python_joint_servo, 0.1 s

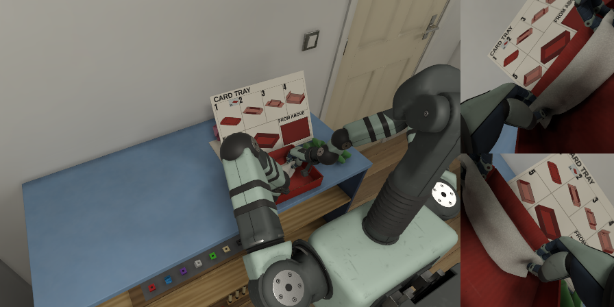R joints 109 48 48 121 32 42 -39, 513 -192 35, 17 2 -99, 98 10 17, 2, tips 14 35 103, 18 51 106, 4 50 105, -11 44 102. L joints 114 -9 41 111 54 50 24, 517 5 37, 37 -5 -93, -92 10 -37, 2, tips 13 -36 102, 16 -51 105, 3 -50 104, -10 -47 103. Torso joints 764. Base. Camera -86 404 911, 62 -33 -71, -47 -88 0
right.servo_j([1.905, 0.834, 0.844, 2.104, 0.566, 0.729, -0.688])
right.gripper.move(0.002)
right.move_thumb(0.014, 0.035, 0.103)
right.move_index(0.018, 0.051, 0.106)
right.move_middle(0.004, 0.050, 0.105)
right.move_ring(-0.011, 0.044, 0.102)
left.servo_j([1.988, -0.155, 0.711, 1.929, 0.943, 0.866, 0.422])
left.gripper.move(0.002)
left.move_thumb(0.013, -0.036, 0.102)
left.move_index(0.016, -0.051, 0.105)
left.move_middle(0.003, -0.050, 0.104)
left.move_ring(-0.010, -0.047, 0.103)
torso.move(0.764)
base.move(0.000, 0.000, 0.000)

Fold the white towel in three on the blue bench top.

right.servo_j([1.942, 0.781, 0.882, 2.046, 0.716, 0.565, -0.585])
right.gripper.move(0.000)
right.move_thumb(0.015, 0.053, 0.095)
right.move_index(0.017, 0.037, 0.100)
right.move_middle(0.004, 0.044, 0.102)
left.servo_j([2.012, -0.139, 0.719, 1.933, 0.909, 0.820, 0.382])
left.gripper.move(0.001)
left.move_thumb(0.015, -0.051, 0.095)
left.move_index(0.016, -0.039, 0.100)
left.move_middle(0.004, -0.046, 0.103)
